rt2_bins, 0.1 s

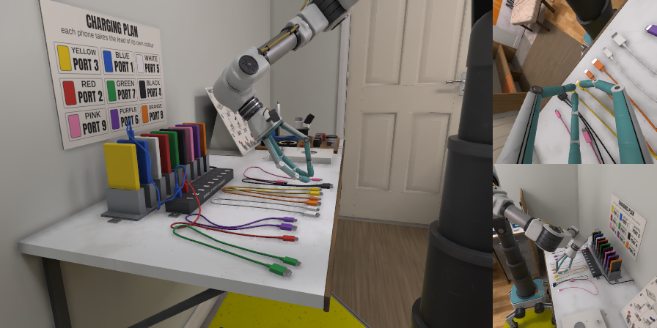R 306 -227 55, -65 -9 -75, 74 13 -66, 13, tips 0 -4 199, 15 9 200, -15 9 200. Base. Camera 214 562 286, 30 -92 -25, -95 -30 -2

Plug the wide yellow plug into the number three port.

0 127 128 127 127 128 127 235 128 128 128 128 128 128 128 128 128 128 128 128
